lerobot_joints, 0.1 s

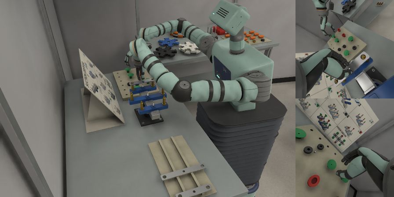R joints 55 95 -38 109 99 -66 47, 537 -380 89, 0 0 -100, 99 12 0, 27, tips 13 20 104, 18 60 106, 3 59 105. L joints 102 20 -50 67 124 -110 21, 520 -85 149, -8 25 -97, -12 96 25, 12, tips 14 -25 104, 18 -50 105, 3 -51 105. Torso joints 181. Base. Camera 656 911 750, -13 -80 -58, -98 18 -3
{"right_j1.pos": 54.6, "right_j2.pos": 95.3, "right_j3.pos": -37.7, "right_j4.pos": 108.8, "right_j5.pos": 99.5, "right_j6.pos": -66.2, "right_j7.pos": 46.7, "right_grip.pos": 34, "right_thumb_x.pos": 12.7, "right_thumb_y.pos": 19.6, "right_thumb_z.pos": 104.4, "right_index_x.pos": 17.6, "right_index_y.pos": 60.0, "right_index_z.pos": 105.7, "right_middle_x.pos": 3.3, "right_middle_y.pos": 59.4, "right_middle_z.pos": 104.9, "left_j1.pos": 101.7, "left_j2.pos": 20.0, "left_j3.pos": -50.3, "left_j4.pos": 67.1, "left_j5.pos": 124.2, "left_j6.pos": -109.5, "left_j7.pos": 21.4, "left_grip.pos": 15, "left_thumb_x.pos": 13.7, "left_thumb_y.pos": -25.4, "left_thumb_z.pos": 104.1, "left_index_x.pos": 17.7, "left_index_y.pos": -50.0, "left_index_z.pos": 104.6, "left_middle_x.pos": 2.9, "left_middle_y.pos": -50.9, "left_middle_z.pos": 105.0, "t1.pos": 180.5, "forward.pos": 0.0, "left.pos": 0.0, "turn_left.pos": 0.0}

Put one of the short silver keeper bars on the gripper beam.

{"right_j1.pos": 54.6, "right_j2.pos": 95.3, "right_j3.pos": -37.7, "right_j4.pos": 108.8, "right_j5.pos": 99.5, "right_j6.pos": -66.2, "right_j7.pos": 46.7, "right_grip.pos": 34, "right_thumb_x.pos": 12.8, "right_thumb_y.pos": 19.4, "right_thumb_z.pos": 104.5, "right_index_x.pos": 17.6, "right_index_y.pos": 60.0, "right_index_z.pos": 105.7, "right_middle_x.pos": 3.3, "right_middle_y.pos": 59.4, "right_middle_z.pos": 104.9, "left_j1.pos": 101.1, "left_j2.pos": 20.1, "left_j3.pos": -50.4, "left_j4.pos": 67.7, "left_j5.pos": 123.7, "left_j6.pos": -109.1, "left_j7.pos": 21.3, "left_grip.pos": 0, "left_thumb_x.pos": 16.2, "left_thumb_y.pos": -44.3, "left_thumb_z.pos": 97.2, "left_index_x.pos": 17.0, "left_index_y.pos": -41.7, "left_index_z.pos": 101.2, "left_middle_x.pos": 3.1, "left_middle_y.pos": -46.6, "left_middle_z.pos": 103.5, "t1.pos": 180.5, "forward.pos": 0.1, "left.pos": -0.2, "turn_left.pos": 0.0}
